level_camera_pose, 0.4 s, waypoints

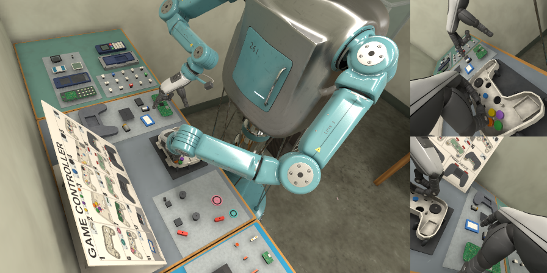R -22 687 718, 0 100 -1, -97 0 -23, 72, tips 15 -12 123, 15 105 124, 6 44 74. L -4 731 534, 2 100 1, 55 0 -84, 1, tips 17 -34 106, 18 -57 107, 6 -43 71. Base. Camera 756, 12 76 64, 99 -15 0
R494672429500600499403500477072t500500500i500500500m500500500 L499683383502600501555500416001t500500500i500500500m500500500 B500500500

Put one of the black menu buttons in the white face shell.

L499683383502600501555500416000i500501499m500500501
